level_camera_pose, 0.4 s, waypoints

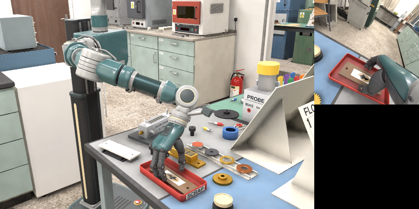R 32 493 780, 12 98 -15, -79 0 -61, 55, tips 15 11 125, 24 81 125, 6 81 126, -10 43 56, -22 42 51. Base. Camera 524, -1 34 94, 100 2 0
R508623445512598485421500439055t500500500i500500500m500500500r500500500l500500500 B500500500

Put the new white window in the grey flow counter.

R508622445511598485421500439058i500502500m500502499r500499507l501498506
